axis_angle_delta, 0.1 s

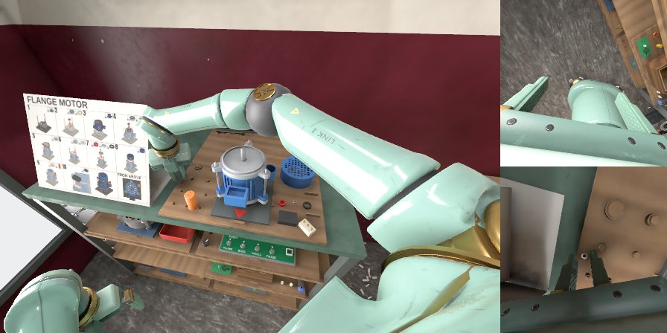R 640 -88 892, 13 -4 -99, -31 -95 0, 21. L 402 191 748, 0 0 -100, 0 -100 0, 110. Base. Head -34 43. Camera 158 -47 1324, 61 -41 -68, -56 -83 0

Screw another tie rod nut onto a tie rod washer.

right position: 0.1 -0.1 -1.4; rotation: 0.02 -0.99 -0.10 0.1
left position: 0.0 0.0 0.0
base: 0.0 0.0 0.0
